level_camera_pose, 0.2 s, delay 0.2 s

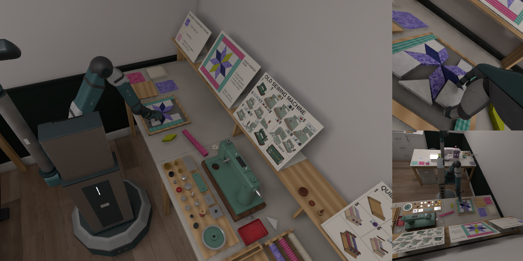R -185 1211 1123, -8 99 15, 90 0 43, 34, tips 15 13 125, 15 81 126, 6 44 68. Base. Camera 1247, 5 75 66, 100 -7 0
R454803531492599515590500543034t500500500i500500500m500500500 B500500500

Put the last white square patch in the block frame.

R454803531493599515590500543019t500504500i500496500
